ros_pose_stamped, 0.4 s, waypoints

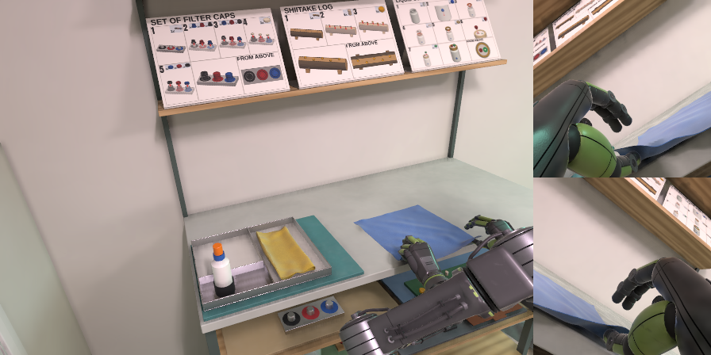R 425 -132 37, 86 5 -50, 50 3 86, 31, tips 15 24 124, 24 70 125, 6 70 125, -10 40 66, -21 39 59. L 427 107 36, 85 -16 -51, -50 9 -86, 31, tips 15 -24 124, 23 -70 125, 6 -70 125, -10 -40 66, -21 -39 59. Base. Camera -248 731 699, 88 -26 -41, -32 -94 -9
right_pose: {position: {x: 0.4247, y: -0.1316, z: 0.0366}, orientation: {x: 0.596, y: 0.630, z: 0.362, w: 0.342}}
right_gripper: {position: 0.0308}
right_thumb: {thumb_x: 0.0151, thumb_y: 0.0238, thumb_z: 0.1240}
right_index: {index_x: 0.0236, index_y: 0.0696, index_z: 0.1255}
right_middle: {middle_x: 0.0064, middle_y: 0.0696, middle_z: 0.1253}
right_ring: {ring_x: -0.0100, ring_y: 0.0399, ring_z: 0.0663}
right_little: {little_x: -0.0214, little_y: 0.0390, little_z: 0.0594}
left_pose: {position: {x: 0.4268, y: 0.1071, z: 0.0364}, orientation: {x: -0.554, y: 0.667, z: -0.383, w: 0.318}}
left_gripper: {position: 0.0305}
left_thumb: {thumb_x: 0.0151, thumb_y: -0.0241, thumb_z: 0.1242}
left_index: {index_x: 0.0234, index_y: -0.0696, index_z: 0.1251}
left_middle: {middle_x: 0.0064, middle_y: -0.0697, middle_z: 0.1252}
left_ring: {ring_x: -0.0098, ring_y: -0.0402, ring_z: 0.0663}
left_little: {little_x: -0.0208, little_y: -0.0388, little_z: 0.0593}
base: {forward: 0.0000, left: 0.0000, turn_left: 0.000}

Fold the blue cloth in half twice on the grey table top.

right_pose: {position: {x: 0.4296, y: -0.1318, z: 0.0318}, orientation: {x: 0.630, y: 0.667, z: 0.287, w: 0.275}}
right_gripper: {position: 0.0228}
right_thumb: {thumb_x: 0.0152, thumb_y: 0.0299, thumb_z: 0.1236}
right_index: {index_x: 0.0236, index_y: 0.0665, index_z: 0.1251}
right_middle: {middle_x: 0.0064, middle_y: 0.0656, middle_z: 0.1249}
right_ring: {ring_x: -0.0100, ring_y: 0.0400, ring_z: 0.0664}
right_little: {little_x: -0.0211, little_y: 0.0391, little_z: 0.0594}
left_pose: {position: {x: 0.4306, y: 0.1072, z: 0.0329}, orientation: {x: -0.587, y: 0.705, z: -0.306, w: 0.253}}
left_gripper: {position: 0.0225}
left_thumb: {thumb_x: 0.0156, thumb_y: -0.0303, thumb_z: 0.1228}
left_index: {index_x: 0.0234, index_y: -0.0664, index_z: 0.1251}
left_middle: {middle_x: 0.0064, middle_y: -0.0655, middle_z: 0.1243}
left_ring: {ring_x: -0.0100, ring_y: -0.0408, ring_z: 0.0655}
left_little: {little_x: -0.0214, little_y: -0.0388, little_z: 0.0591}
base: {forward: -0.0001, left: -0.0002, turn_left: 0.001}
